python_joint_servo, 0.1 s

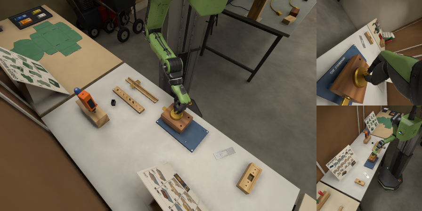R joints -28 6 124 -50 -30, 355 -205 121, 24 -38 -90, 89 45 5, 0, tips 15 38 124, 17 56 126, 6 45 63, -10 43 56. Torso joints 914. Base. Camera 718 -422 806, -52 17 -84, 30 95 1
arm.servo_j([-0.489, 0.107, 2.173, -0.873, -0.521])
arm.gripper.move(0.000)
arm.move_thumb(0.015, 0.038, 0.124)
arm.move_index(0.017, 0.056, 0.126)
arm.move_middle(0.006, 0.045, 0.063)
arm.move_ring(-0.010, 0.043, 0.056)
torso.move(0.914)
base.move(0.000, 0.000, 0.000)

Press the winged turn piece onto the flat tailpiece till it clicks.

arm.servo_j([-0.487, 0.107, 2.162, -0.877, -0.523])
arm.move_thumb(0.017, 0.046, 0.121)
arm.move_index(0.018, 0.044, 0.122)
